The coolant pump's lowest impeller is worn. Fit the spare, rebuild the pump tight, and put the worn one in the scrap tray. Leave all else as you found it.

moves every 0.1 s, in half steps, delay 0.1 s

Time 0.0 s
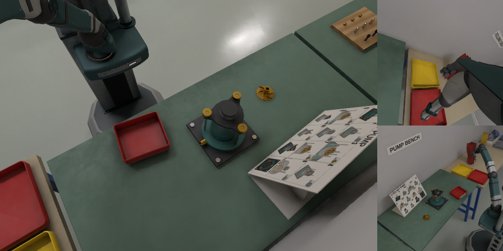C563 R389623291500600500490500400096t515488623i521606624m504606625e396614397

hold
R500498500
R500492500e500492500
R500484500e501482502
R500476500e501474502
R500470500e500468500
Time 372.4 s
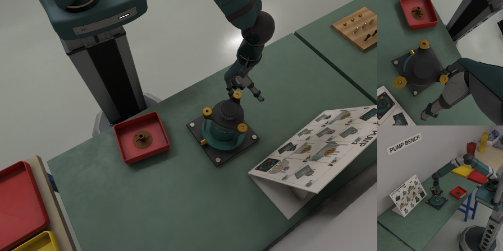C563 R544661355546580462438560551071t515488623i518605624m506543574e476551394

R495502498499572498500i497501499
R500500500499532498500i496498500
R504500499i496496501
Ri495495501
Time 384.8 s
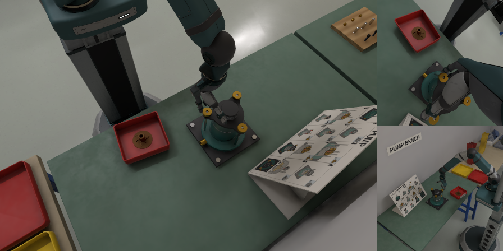C563 R517660337531580449458560569073t515488623i518609623m506543574e463543386

R484500504497622499500i496495501
R485500506497622499500i496494502
R486500508497624499500i495493502
R486500509497624499500i495492502
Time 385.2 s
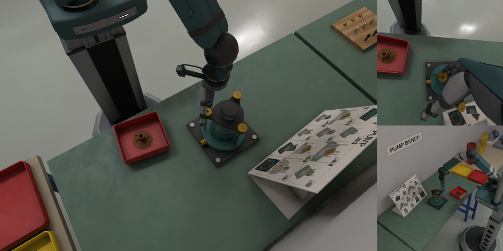C563 R511660338481580443524560576073t515488623i518610622m506543574e464544385

R490500512497622499500i494490503
R492500514497622499500
R493500515499624498500i495488503
R496502517499624498500i496487504
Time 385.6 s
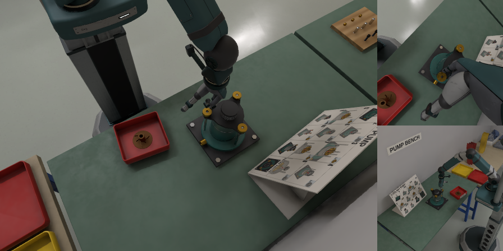C563 R508660343443580479574560529074t515488623i515611622m506543574e464544384

R498500518500624500500i497486504
R502500516500622500500
R505500518500622500500i500486505
R507500519500622500500i501486504
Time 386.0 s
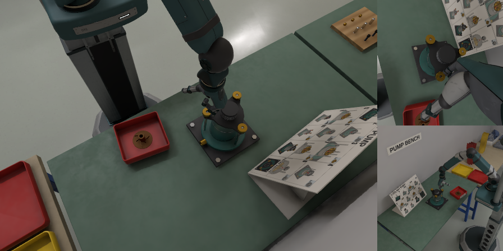C563 R509660349448580530569560460073t515488623i512608622m506543574e462543384

R510498520501622502500i502486504
R513500518503622501500i502487504
R515500518503622501500i502487504
R516500515501622502500i502487504
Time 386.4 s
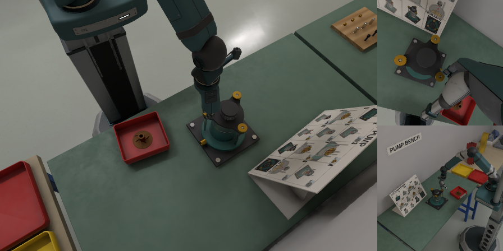C563 R514660352492580559513560421072t515488623i513606623m506543574e460541385

R519500512503620501500i502486504
R524500508501620502500
R528500500501620502500i502485505
R529500493500620500500i503485505
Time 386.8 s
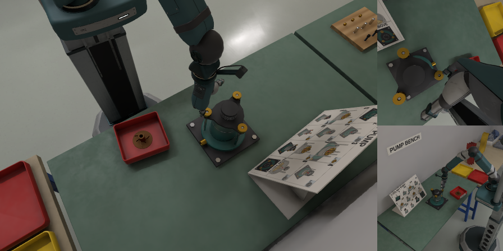C563 R519660352541580544446560441072t515488623i513607623m506543574e460540387

R528500483497620499500
R522500474497618499500i505486504
R519498476497604499500
R517496506499522496500
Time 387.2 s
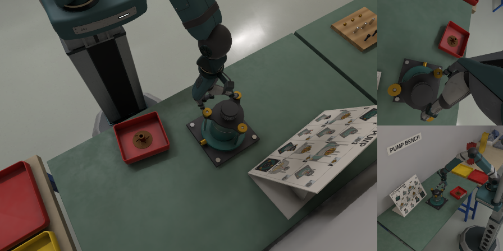C563 R523661348559581497420559505071t515488623i513604624m506543574e463541389

R514492537499432496500i506490503
R490490542499388498500i505497501
R465488531499382498500i499513497
R455488511499380498500i497516496
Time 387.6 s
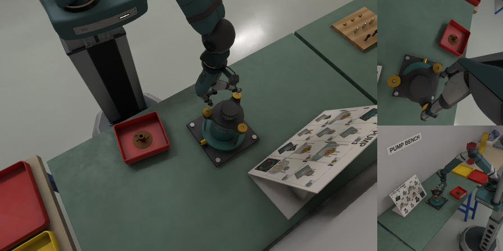C563 R524660353558580512421560484063t515488623i518588628m506543574e462539391

R455492500500380500500i497515496
R461498487500380500500
R469500480500388500500
R482500486500430500500
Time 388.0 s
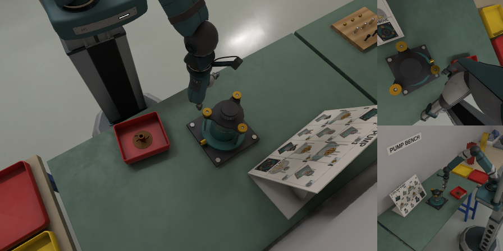C563 R514658355528580553463560429071t515488623i515604624m506543574e457536389

R493500494
R500500500500496500500
hold
hold
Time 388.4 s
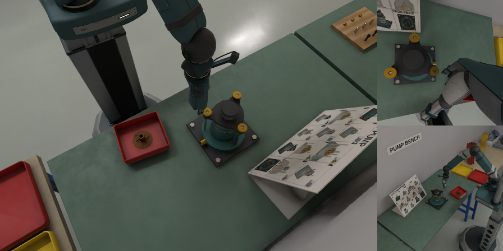C563 R511658354510580559487560421071t515488623i515605624m506543574e457537387

R495500487500452500500
R493498475500402500500
R499500468500384500500
R506502472500382500500
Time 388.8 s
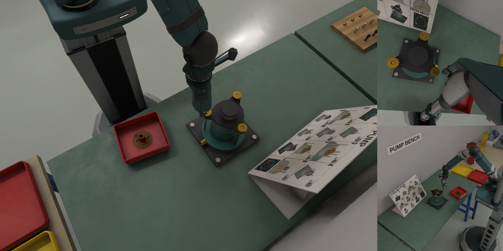C563 R509658351489580559515560421071t515488623i515605624m506543574e457539385

R512500481500380500500
R515500488500380500500
R515500494500382500500
R512500498500382500500
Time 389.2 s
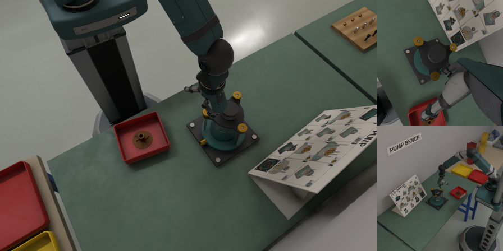C563 R510658345447580529570560462071t515488623i515605624m506543574e462544383

R507500502500382500500
R504500505500382500500
R500500504500380500500
R496500501500382500500
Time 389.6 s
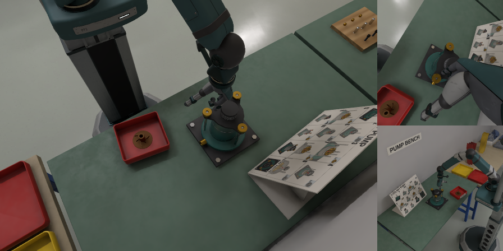C563 R512658344444580477574560530071t515488623i515605624m506543574e465545385

R495500498500382500500
R493500492500382500500
R495506487500382500500
R499510481501380502500
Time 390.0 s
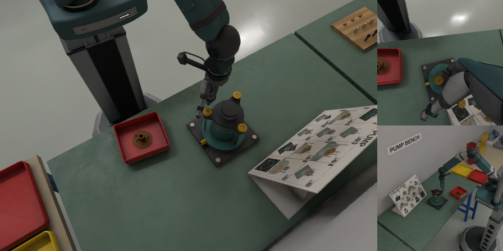C563 R512658342483580442523560576071t515488623i515605624m506543574e463541388

R509510479500380500500
R518510480500390500500
R524508489500432500500
R524504495500484500500
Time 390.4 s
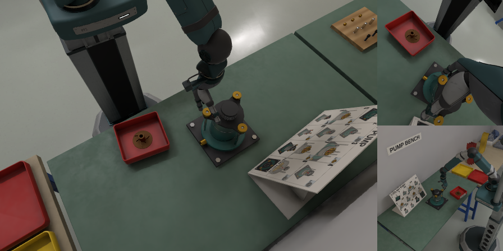C563 R516660338533580449457560567071t515488623i515605624m506543574e462542387

R509500496500544500500
R492500497499594498500
R485500499497618499500
R484500502497622499500i496495501
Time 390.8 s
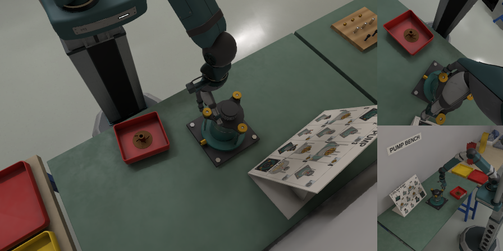C563 R516661337520580444472559576073t515488623i519609623m506543574e464543386

R482500505497622499500i496494502
R486502508497624499500i495493502
R488502509497624499500
R491502510497622499500i494493502
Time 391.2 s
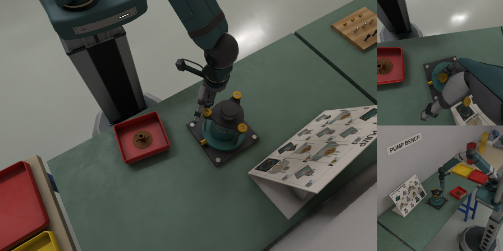C563 R510661340468580449540560569073t515488623i519609623m506543574e464544385

R492502514497624499500i494491502
R494502517497624499500i494489503
R496502517499624498500i495488503
R497502516499622498500
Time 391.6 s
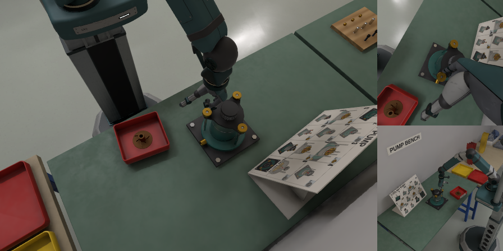C563 R508661345440580492579561511074t515488623i515610622m506543574e463544384

R500502517500622500500i498487504
R503500520500624500500i499487504
R508500521500624500500i501486505
R512500519503622501500i502486505
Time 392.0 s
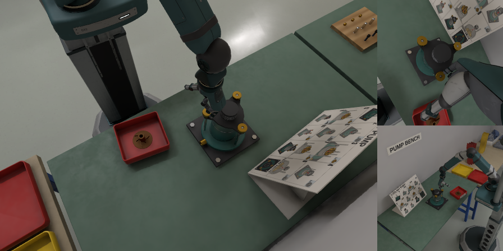C563 R510661350457580541559559445073t515488623i512608622m506543574e461543384

R515500516503620501500
R516502515503622501500i503485505
R519502512503622501500
R523502509503620501500i502484505
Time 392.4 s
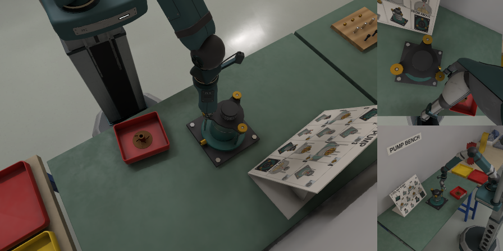C563 R515661352505580560495560420073t515488623i513608622m506543574e460541386

R525502503503620501500i502483505
R526500501501620502500
R526500495501620502500i502482506
R527502487500620500500i503482505
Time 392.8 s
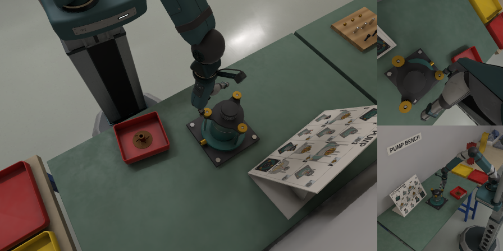C563 R520661351549580535434560454072t515488623i514607623m506543574e461540388

R526500477497620499500i504484505
R519498478497604497500
R518496508497522497500i505485504
R519494540499442496500
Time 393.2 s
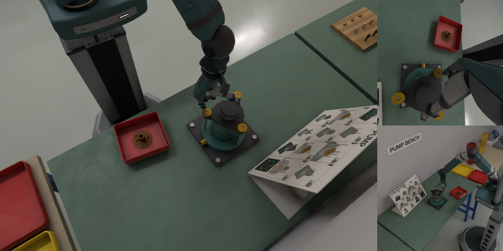C563 R524661347558581487422559519070t515488623i513603624m506543574e464542389

R511496534499440498500i505493502
R501498515500474500500i499510498
Ri498514496
Ri497512496
